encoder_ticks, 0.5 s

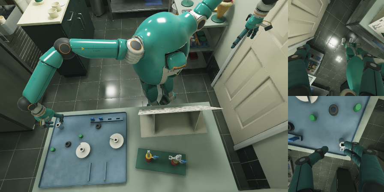R joints 79 130 -127 65 136 -63 36, 23 -790 128, 1 1 -100, -24 -97 -1, 39, tips 0 -29 145, 12 28 147, -12 28 147. L joints 9 132 20 115 -43 88 -56, 300 321 360, 0 0 -100, 0 -100 0, 126, tips 0 75 145, 12 -74 147, -12 -74 147. Torso joints 484. Base. Camera 584 -516 939, -44 26 -86, 55 83 -3
2947,3526,608,2792,3597,1327,2463,39,0,-29,145,12,28,147,-12,28,147,2149,3555,2281,3358,1553,3045,1414,126,0,75,145,12,-74,147,-12,-74,147,484,0,0,2048

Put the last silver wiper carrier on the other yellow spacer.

2999,3443,375,2701,3799,1395,2343,40,0,-29,145,12,28,146,-12,29,146,2157,3552,2280,3359,1552,3049,1417,126,0,75,145,12,-74,147,-12,-74,147,483,0,0,2048
